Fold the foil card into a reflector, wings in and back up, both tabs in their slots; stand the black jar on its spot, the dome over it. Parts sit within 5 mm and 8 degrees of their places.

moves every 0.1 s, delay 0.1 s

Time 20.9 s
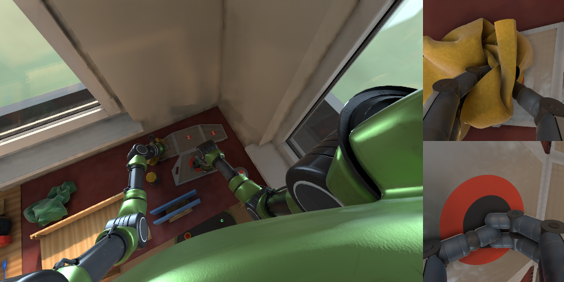C563 R478742342462585536457450575000t500498626i512501629m488502627e540656271 L423735359484590541593500538004t500515646i512495647m488494647e434652252

L493476497
L487467496
L482465494
L475467492
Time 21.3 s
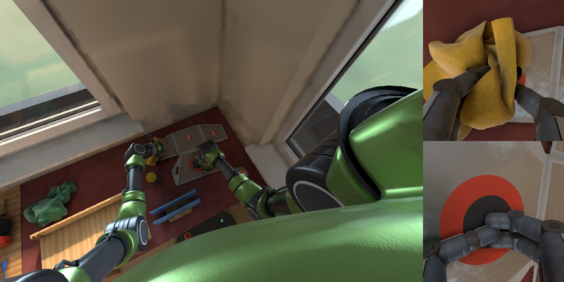C563 R478742342462585535457450575000t500498626i512501629m488502627e540656271 L422730357484590541593500537003t500515645i512496647m488495647e435653249

L470471489
L466475488
L465479488
L474485491
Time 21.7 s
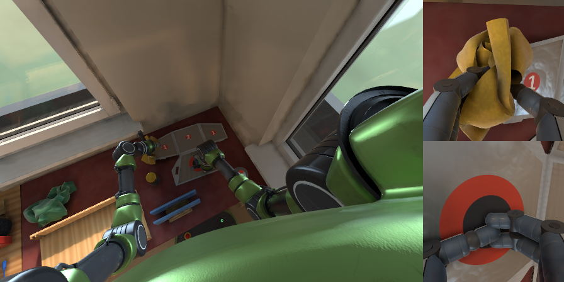C563 R478742342462585535457450575000t500498626i512501629m488502627e540656271 L414721355484590541593499537003t500515646i512496647m488495647e434654245

L484491494
Lm500525485
hold
hold
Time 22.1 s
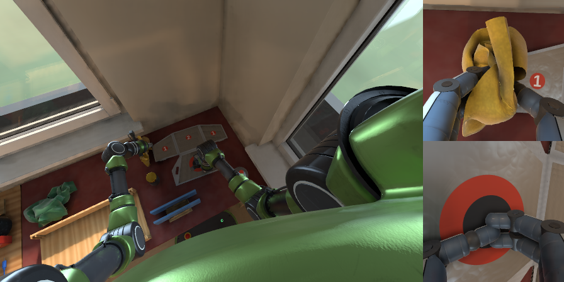C563 R478742342462585535457450575000t500498626i512501630m488502627e540656271 L407717352484590541593499537003t500515645i512496647m488495647e433654244

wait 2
L501500501
hold
L492500497
L477501491
L461501485
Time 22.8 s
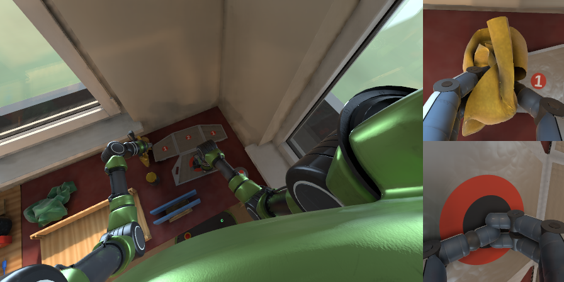C563 R478742342462585535457450575000t500498626i512501630m488502627e540656271 L406717352484590541593500538003t500515645i512496647m488495647e433654244

L451502481
R504501499 L450507481
R506483502 L454515482
R512469509502504501500t500497502i500499500m500499503 L464524486
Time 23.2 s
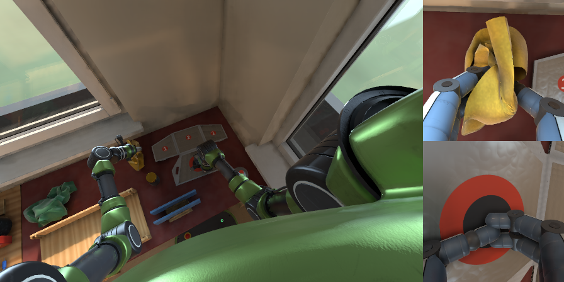C563 R478742341462585535457450575000t500497626i512501630m488502628e540656270 L392719346484590541593499537003t500515645i512496647m488495647e430653244

R519463519504510499500t500495502i500505500m500504501 L477529490
R527466526506516497500t500492502i500510501m500509501 L490533493
R532473530507519495500t500485502i500514500m500517501 L498535496
R534478533507521495500t500493501i500508500m500508500 L502530499t500470483i500522487m500521488
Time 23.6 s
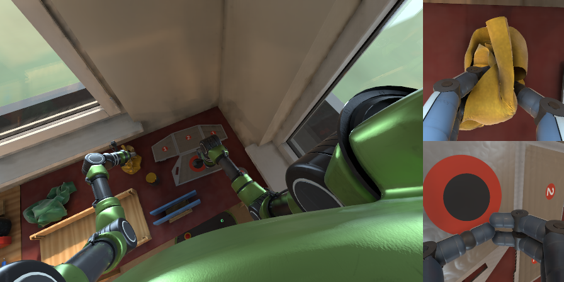C563 R484732346467584542464448577000t500491629i512507630m488507630e543656266 L385728342484590541593499537003t500515645i512496647m488495647e426652245

R535481535507522494500t500490500i500512500m500511500 L503521500t500488493i500503495m500502496
R535484536507522494500t500495500i500507500m500505500 L502501500t500510500i500481500m500481500
R537487535507522494500t500488500i500514500m500513500 L502479498t500519501i500476500m500475500
R538491534506522494500t500494500i500506500m500506500 L504460496t500522501i500472500m500473500
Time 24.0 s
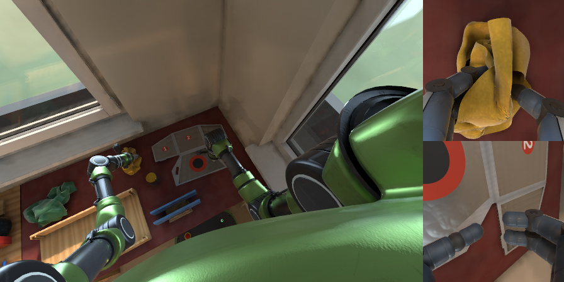C563 R495726358483583554479444580022t500480629i512519630m488519631e543656267 L385733342484590541593500538014t500518644i512487646m488486646e424651247

R539496534506523494500t500491500i500510500m500510500 L507450494t500512501i500485500m500486500
R540504532507523494500i500506500m500506500 L512447491t500503500i500494500m500495500
R540513530507522494500 L517448490
R534515523506519495500 L518457490
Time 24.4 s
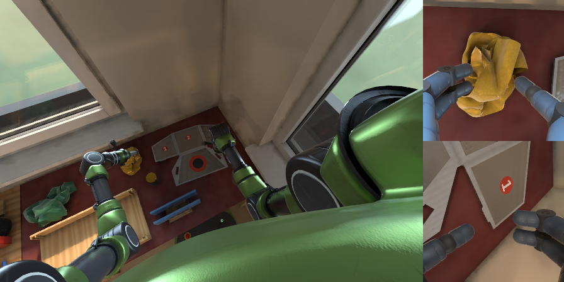C563 R507726368502579561494439579041t500470629i512529630m488529631e541656270 L387719341484590541593500538050t500534646i512467647m488467646e428653242

R522511515
L507486496
R504502502501502499500 L503495498
hold
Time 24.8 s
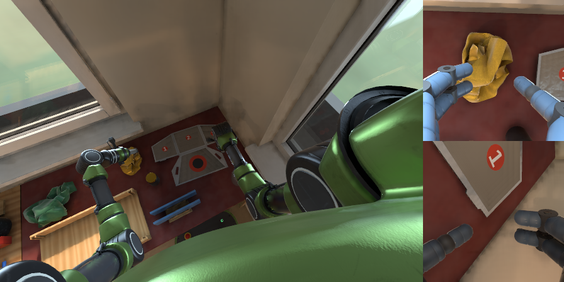C563 R514729373513577563503436577043t500469629i512530630m488530631e540656274 L391710339484590541593500538049t500533645i512467647m488468646e431655238

R500500499
hold
Lt500502501i500498501m500498501
Lt500512503i500488503m500488503
Lt500524503i500474503m500475503
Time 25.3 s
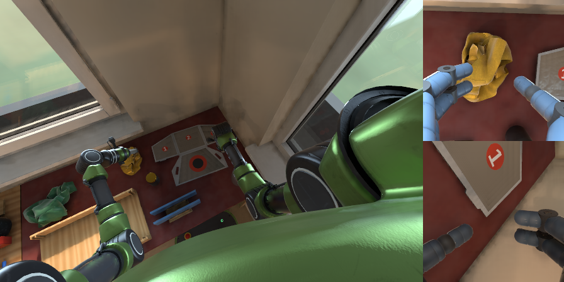C563 R514729373513576563502436577043t500469629i512530630m488530631e540656274 L391710339484590541593500538050t500534646i512467647m488467647e432655238

Lt500532500i500470500m500465499
Lt500528498i500472497m500474498
Lt500519497i500482497m500482497
Lm500492498
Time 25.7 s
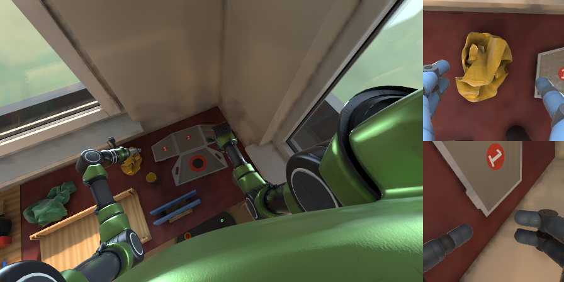C563 R514729373513576563502436577043t500469629i512530630m488530631e540656274 L391710339484590541593500538114t500566648i512436649m488434648e432655238

hold
hold
L514501500500508503500t500495500i500505500m500505500
L529502500500515507500
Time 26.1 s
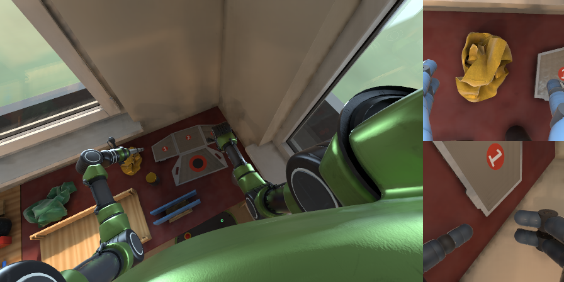C563 R514729373513576563502436577043t500469629i512530630m488530631e540656274 L391710339484590541593500537126t500575646i512426647m488427647e432655238

L541504499500521509500m500505500
L546504499500523510500t500497499i500503499m500504499
L548505499500524510500t500496499i500503499m500504499
L548504500500525511500t500496500i500504500m500504500
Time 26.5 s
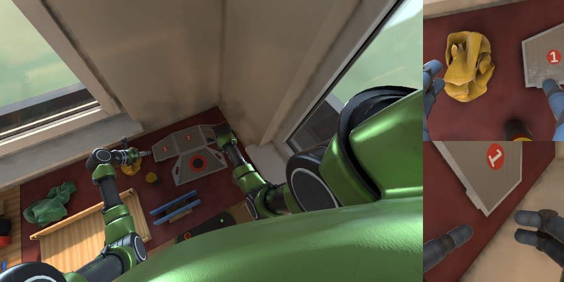C563 R514729373513576563502436577043t500469629i512530630m488530631e540656274 L403711339484588544598509518118t500569646i512433647m488434647e434655236

L548505499500525510500t500495500i500505500m500506500
L547505499500525510500t500495500i500505500m500506500
L547504499500525510500t500495500i500505500m500505500
L548504499500525510500t500495500i500505500m500506500
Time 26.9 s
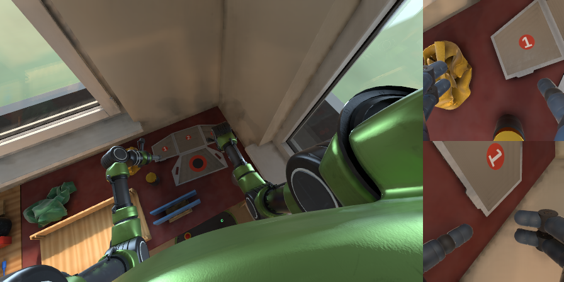C563 R514729373513576563502436577043t500469629i512530630m488530631e540656274 L417713340486587548598520492106t500562646i512439647m488441646e437656233

L548505499500525510500t500495500i500505500m500506500
L548505499500525510500t500495500i500505500m500506500
L547506499499525510500t500495500i500505500m500506500
L547506500499525510500t500495500i500505500m500506500
